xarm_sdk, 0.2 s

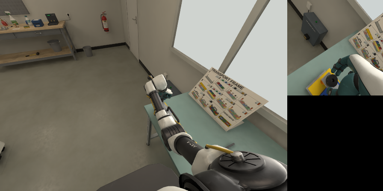R 536 -372 954, -6 16 -99, 32 -93 -17, 36, tips 15 21 124, 24 72 125, 6 72 125, -10 41 63, -22 40 58. Base. Head -22 45. Camera 67 -34 1558, 65 -26 -71, -37 -93 0
arm.set_servo_cartesian([536.2, -372.4, 954.3, -170.2, 0.3, 19.0])
arm.set_gripper_position(319)
arm.move_thumb(14.6, 21.0, 124.5)
arm.move_index(24.1, 71.9, 125.4)
arm.move_middle(6.4, 72.2, 125.3)
arm.move_ring(-9.7, 40.6, 62.9)
arm.move_little(-22.0, 39.9, 57.6)
base.move(0.0, 0.0, 0.0)
head.move(-21.9, 45.0)

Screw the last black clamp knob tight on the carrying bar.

arm.set_servo_cartesian([537.3, -372.5, 954.4, -168.0, -0.1, 48.0])
arm.set_gripper_position(323)
arm.move_thumb(14.6, 21.2, 124.5)
arm.move_middle(6.4, 72.1, 125.4)
arm.move_ring(-9.7, 40.6, 64.0)
arm.move_little(-21.7, 39.5, 58.6)
base.move(-0.2, 0.0, 0.0)
